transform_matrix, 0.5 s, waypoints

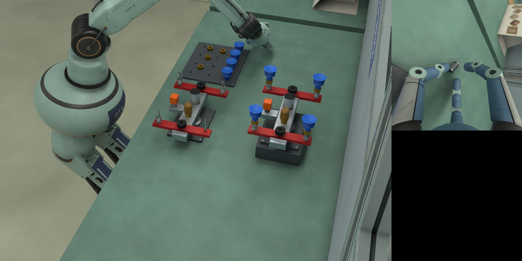R 503 425 37, 14 74 -66, 91 17 38, 34, tips 0 -25 146, 22 12 146, -21 12 147. Base. Camera 808 -1449 1230, -23 71 -66, 96 30 -1
matrix: -0.391 0.910 0.137 0.503 0.650 0.168 0.741 0.425 0.651 0.378 -0.658 0.037; gripper: 0.034; thumb: 0.000 -0.025 0.146; index: 0.022 0.012 0.146; middle: -0.021 0.012 0.147
base: 0.000 0.000 0.000

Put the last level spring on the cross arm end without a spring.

matrix: -0.385 0.912 0.143 0.506 0.654 0.160 0.740 0.437 0.651 0.378 -0.658 0.022; middle: -0.022 0.012 0.146
